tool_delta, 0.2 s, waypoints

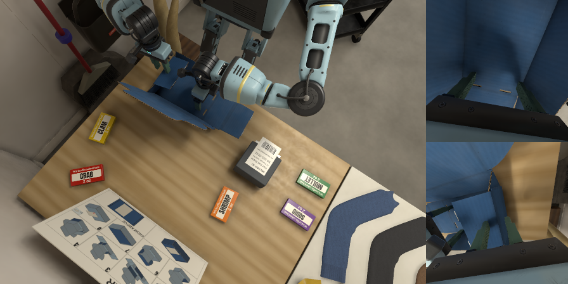R -143 867 530, 15 98 -9, -86 18 49, 34. L 11 943 452, -1 100 0, 49 1 87, 88. Base. Camera 1766, 4 96 28, 100 -4 0

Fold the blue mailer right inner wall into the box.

R500501505500499495501 L491516502499500495500 B500500500
